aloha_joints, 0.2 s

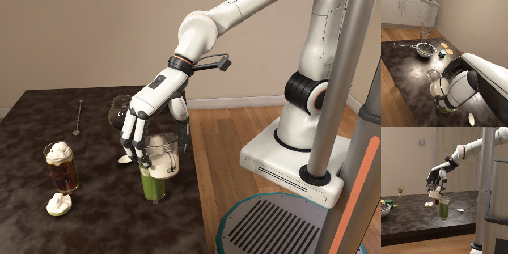R joints -67 -6 118 15 36 -28, 193 525 216, -16 10 -98, 30 95 5, 72, tips 22 19 177, 30 110 178, 6 114 178, -18 106 172, -39 109 155. Torso joints 380. Camera -242 927 671, 55 -64 -54, -76 -65 -1
[-1.167, -0.113, 2.059, 0.263, 0.630, -0.496, 0.53, 0.022, 0.019, 0.177, 0.030, 0.110, 0.178, 0.006, 0.114, 0.178, -0.018, 0.106, 0.172, -0.039, 0.109, 0.155, 0.380]

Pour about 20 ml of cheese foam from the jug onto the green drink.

[-1.044, -0.084, 2.047, 0.561, 0.775, -0.880, 0.42, 0.022, 0.059, 0.169, 0.029, 0.089, 0.175, 0.006, 0.099, 0.175, -0.017, 0.101, 0.171, -0.039, 0.109, 0.155, 0.380]
